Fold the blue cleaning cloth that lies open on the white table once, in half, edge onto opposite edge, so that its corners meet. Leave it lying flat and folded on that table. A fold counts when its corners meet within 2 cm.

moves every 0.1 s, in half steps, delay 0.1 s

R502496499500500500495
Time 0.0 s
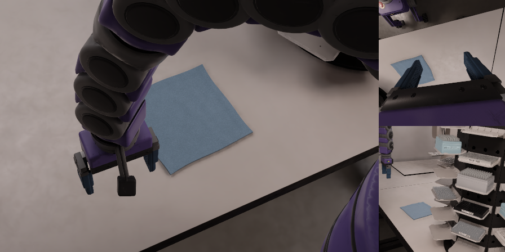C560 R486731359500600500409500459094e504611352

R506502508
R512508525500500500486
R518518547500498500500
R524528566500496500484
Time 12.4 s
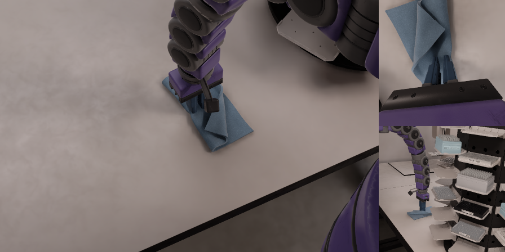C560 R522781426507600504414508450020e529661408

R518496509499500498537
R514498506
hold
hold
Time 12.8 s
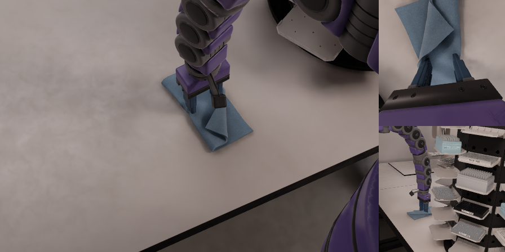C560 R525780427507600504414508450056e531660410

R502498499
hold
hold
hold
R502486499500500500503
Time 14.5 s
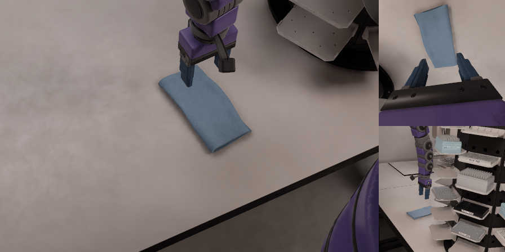C560 R523753426500600500414500450065e536633411

hold
hold
hold
hold
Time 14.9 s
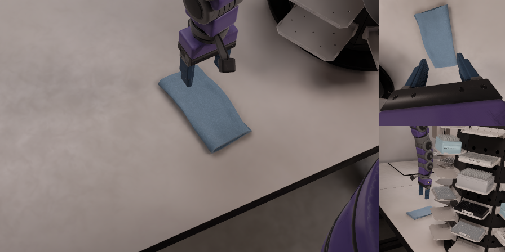C560 R523753426500600500414500450065e536633411

hold
hold
hold
hold
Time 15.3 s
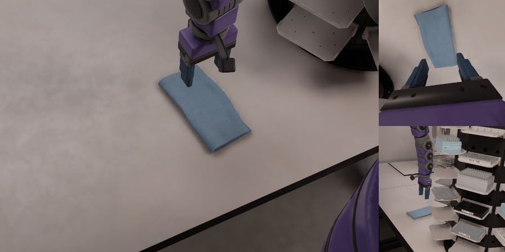C560 R523753426500600500414500450065e536633411

done
